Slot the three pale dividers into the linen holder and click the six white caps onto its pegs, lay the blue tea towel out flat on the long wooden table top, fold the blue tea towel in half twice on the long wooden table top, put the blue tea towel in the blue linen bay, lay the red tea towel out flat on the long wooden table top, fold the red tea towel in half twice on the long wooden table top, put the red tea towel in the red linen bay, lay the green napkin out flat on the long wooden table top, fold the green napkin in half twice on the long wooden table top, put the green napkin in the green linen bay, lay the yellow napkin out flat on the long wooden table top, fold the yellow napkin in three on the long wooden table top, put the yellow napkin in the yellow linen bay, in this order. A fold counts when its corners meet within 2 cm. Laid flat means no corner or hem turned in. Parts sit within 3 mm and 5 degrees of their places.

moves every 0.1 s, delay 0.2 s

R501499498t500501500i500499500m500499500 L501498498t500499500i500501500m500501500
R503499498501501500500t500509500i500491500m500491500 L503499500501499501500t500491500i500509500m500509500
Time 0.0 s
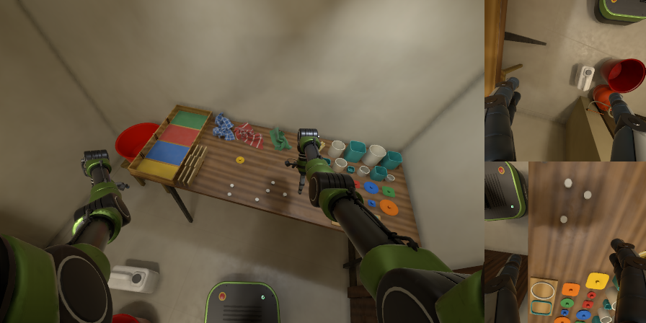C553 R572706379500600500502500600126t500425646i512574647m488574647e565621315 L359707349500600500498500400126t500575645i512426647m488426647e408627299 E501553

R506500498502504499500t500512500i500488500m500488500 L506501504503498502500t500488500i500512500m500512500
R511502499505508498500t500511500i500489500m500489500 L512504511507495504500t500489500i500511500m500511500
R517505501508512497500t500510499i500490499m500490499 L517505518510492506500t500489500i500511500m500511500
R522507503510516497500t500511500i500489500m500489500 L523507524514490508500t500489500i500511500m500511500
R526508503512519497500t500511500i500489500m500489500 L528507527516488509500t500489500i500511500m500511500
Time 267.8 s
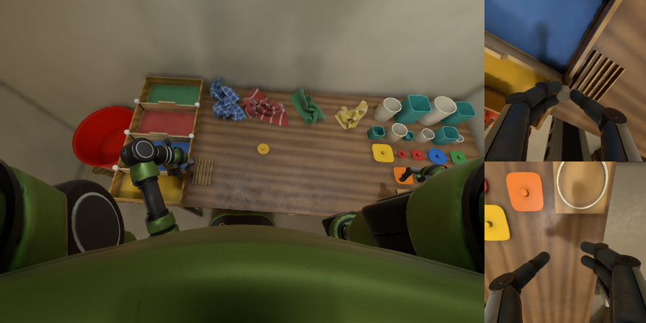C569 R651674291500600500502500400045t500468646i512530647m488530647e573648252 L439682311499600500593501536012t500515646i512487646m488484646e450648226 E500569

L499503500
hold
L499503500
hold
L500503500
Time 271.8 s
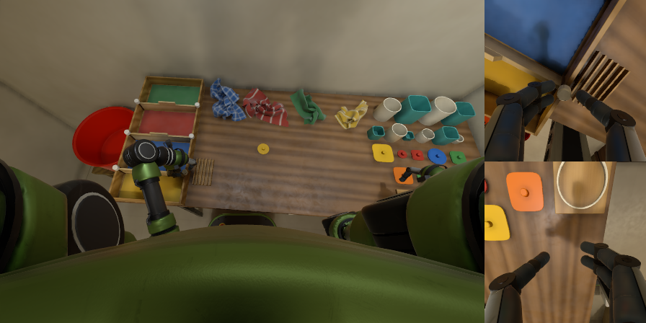C569 R651674291500600500502500400045t500468646i512530647m488530647e573648252 L439685311498600500593501536031t500524645i512477646m488477647e450648225 E500569

L499497499
hold
hold
hold
Lt500496500i500504500m500505500
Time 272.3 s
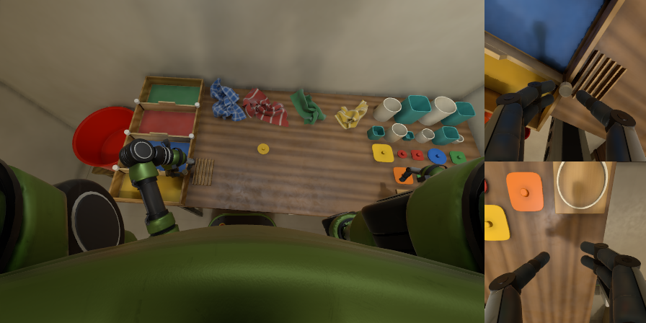C569 R651674291500600500502500400045t500468646i512530647m488530647e573648252 L439683311500600500593500536031t500524645i512477646m488477647e451648226 E500569

Lt500495500m500506500
Lt500495500i500504500m500506500
Lt500495500i500504500m500506500
Lt500495500i500504500m500506500
Lt500495500i500504500m500506499
Lt500495500i500504500m500506499
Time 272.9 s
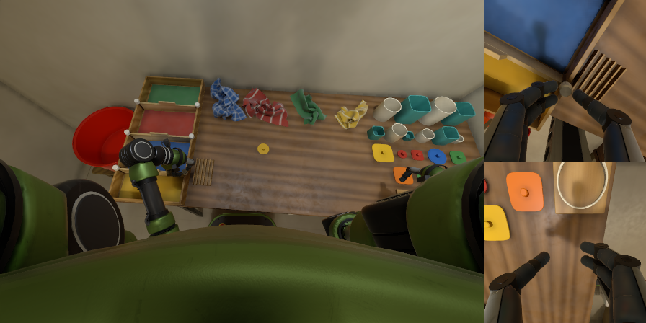C569 R651674291500600500502500400045t500468646i512530647m488530647e573648252 L439683311500600500593500536020t500519645i512481646m488483647e450648226 E500569

Lt500495500i500504500m500506500
Lt500495500i500504500
Lt500495500i500505500m500505500
Lt500495500i500505500m500505500
Lt500495500i500505500
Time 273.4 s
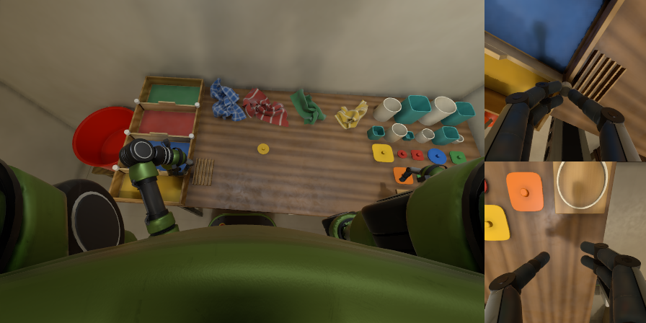C569 R651674291500600500502500400045t500468646i512530647m488530647e573648252 L439683311500600500593500536005t500511646i512487646m488491647e450648226 E500569

Li500505500
Lt500499500i500502500
Lt500493497i500504498m500506497
Lt500487494i500509496m500511495
Lt500479488i500515492m500517491
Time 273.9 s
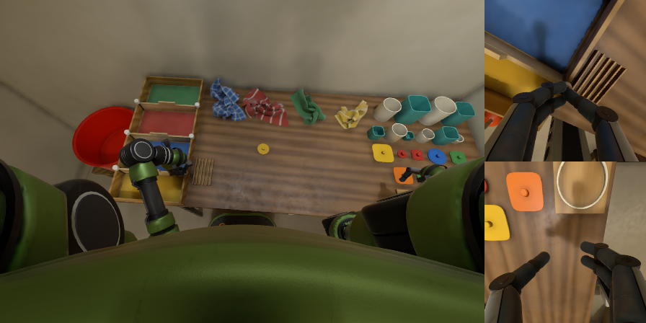C569 R651674291500600500502500400045t500468646i512530647m488530647e573648252 L439683311500600500593500536000t500506646i512494647m488495647e450648226 E500569

Lt500480487i500515492m500517491
Lt500485491i500512494m500514493
Lt500483489i500514493m500516491
Lt500481488i500515492m500517490
L499501499
L499502499m500517491
L499504499
L499506499
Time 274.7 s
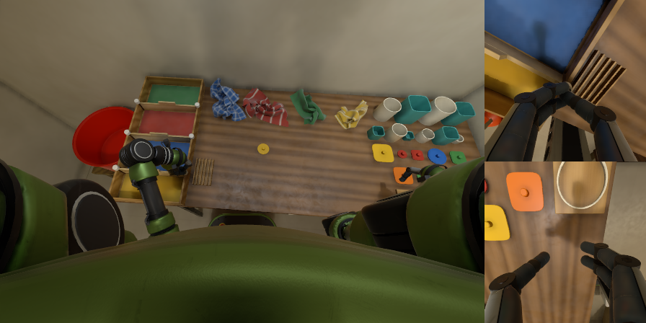C569 R651674291500600500502500400045t500468646i512530647m488530647e573648252 L439683311500600500593500536000t500500643i512497645m488498645e450648226 E500569

L499508499
L499509499
L499511500
L499513500
L500514500
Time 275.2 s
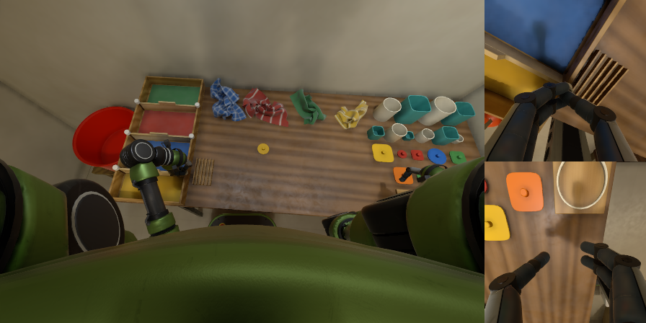C569 R651674291500600500502500400045t500468646i512530647m488530647e573648252 L438684311500600500593500536000t500500643i512497644m488499645e451648226 E500569

hold
L500514499t500482489
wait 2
L500512500
L500509500
L499504500
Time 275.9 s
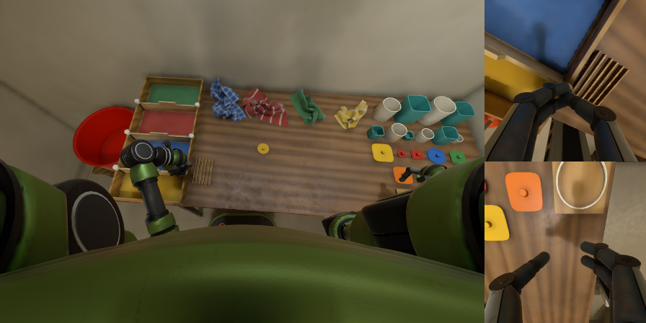C569 R651674291500600500502500400045t500468646i512530647m488530647e573648253 L438684312500600501593500536000t500500642i512497644m488499644e450648227 E500569

L499500499
L499497499
L500495499
hold
L500496499
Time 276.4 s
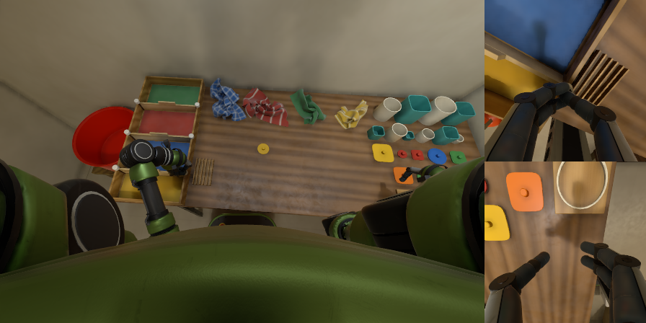C569 R651674291500600500502500400045t500468646i512530647m488530647e573648252 L438684311500600500593500536000t500500642i512497644m488499645e451648226 E500569

hold
hold
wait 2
Lt500486491i500511494m500513493
Lt500501498i500499499m500499498
Lt500517502i500485502m500486501
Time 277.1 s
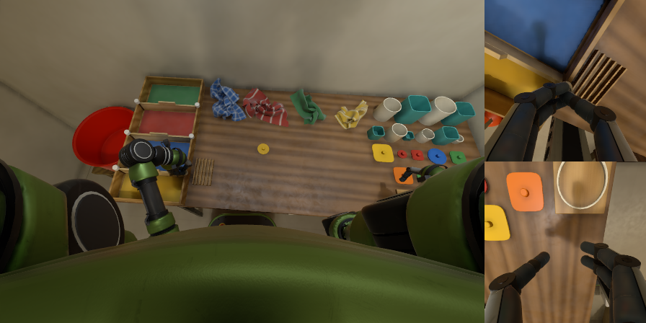C569 R651674291500600500502500400045t500468646i512530647m488530647e573648252 L439683311500600500593500536000t500500642i512497644m488499645e451648226 E500569

Lt500521503i500484502m500480501
Lt500520503i500483502m500481502
Lt500512502i500490501
hold
hold
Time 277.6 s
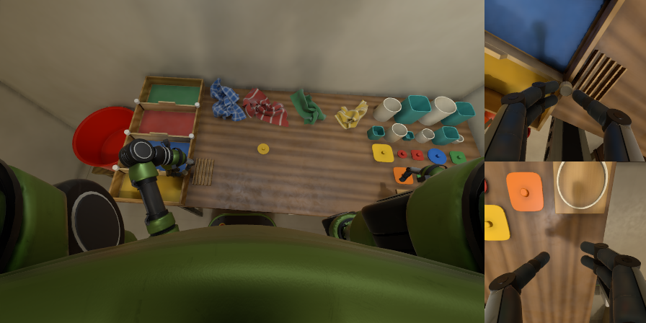C569 R651674291500600500502500400045t500468646i512530647m488530647e573648252 L439683311500600500593500536023t500521645i512481646m488480646e451648226 E500569

Lt500501500
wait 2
L499502500
L500504500
L500507500
L501510499
L501510499
